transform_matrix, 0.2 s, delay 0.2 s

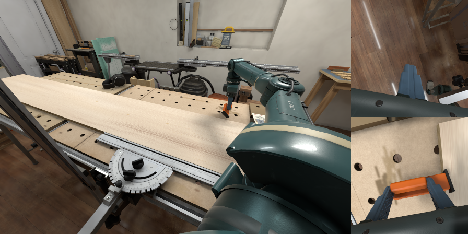R 331 -730 71, -9 -1 -100, -39 92 3, 61. L 436 206 166, 31 1 -95, -16 -98 -7, 0. Base. Head -45 35. Camera 92 -62 433, 58 -58 -57, -71 -71 0
right matrix: -0.918 -0.387 -0.088 0.331 -0.388 0.922 -0.008 -0.730 0.084 0.027 -0.996 0.071; gripper: 0.061
left matrix: 0.937 -0.162 0.308 0.436 -0.175 -0.985 0.014 0.206 0.301 -0.067 -0.951 0.166; gripper: 0.000
base: 0.000 0.000 0.000
head: -0.784 0.611

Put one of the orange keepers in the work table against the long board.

right matrix: -0.855 -0.381 -0.352 0.314 -0.359 0.924 -0.128 -0.737 0.374 0.017 -0.927 0.074; gripper: 0.052
left matrix: 0.937 -0.162 0.308 0.436 -0.175 -0.985 0.013 0.206 0.301 -0.066 -0.951 0.165
